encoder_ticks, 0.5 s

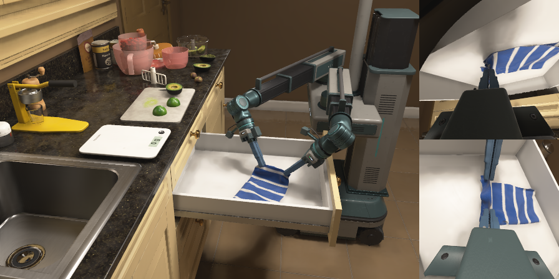R joints -58 173 188 41 -79 -104, 342 597 682, -45 49 -75, 44 85 29, 2. L joints 85 53 56 41 -96 76, 247 638 682, 64 -17 -75, 33 94 7, 2. Torso joints 372. Camera 289 1776 1420, 18 -86 -48, -98 -19 -3
1384,173,188,2511,1145,865,2,3016,53,56,2517,951,2916,2,372

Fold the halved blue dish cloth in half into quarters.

1386,172,188,2523,1160,861,0,3019,55,58,2530,947,2914,0,373
